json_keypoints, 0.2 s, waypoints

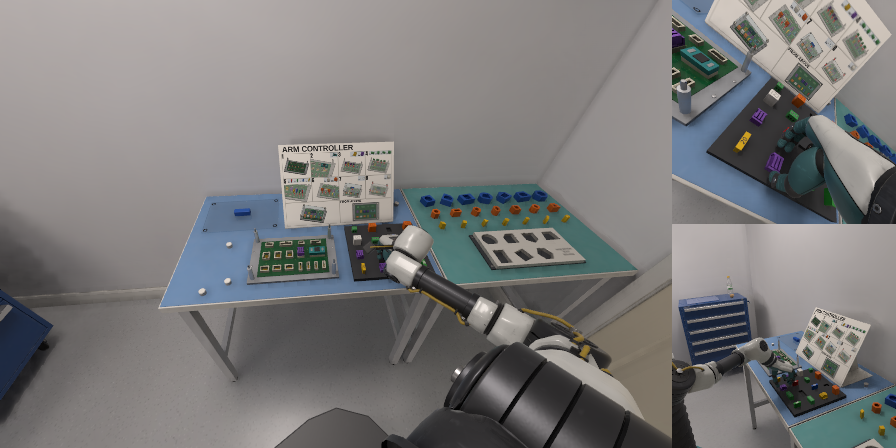R 412 -502 45, 0 0 -100, 87 -50 0, 38, tips 15 21 124, 23 73 126, 7 73 125, -10 40 66, -21 39 59. Base. Head -36 40. Camera 85 -55 687, 59 -45 -68, -59 -81 3
{"arm": {"points": [411.6, -501.9, 164.7, 386.7, -487.4, 44.7, 436.7, -516.1, 44.7], "thumb": [15.5, 20.5, 124.3], "index": [23.4, 73.2, 125.5], "middle": [6.6, 73.2, 125.3], "ring": [-9.7, 39.8, 66.2], "little": [-21.3, 38.9, 59.4]}, "base": [0.0, 0.0, 0.000], "head": [-0.627, 0.697]}

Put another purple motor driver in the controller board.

{"arm": {"points": [411.8, -501.5, 152.7, 386.9, -487.6, 32.7, 436.5, -515.9, 32.7], "thumb": [15.4, 20.7, 124.3], "index": [23.4, 72.3, 125.5], "middle": [6.6, 73.5, 125.1], "ring": [-9.8, 39.9, 66.3], "little": [-21.2, 39.0, 59.4]}, "base": [-0.4, -0.2, 0.001]}
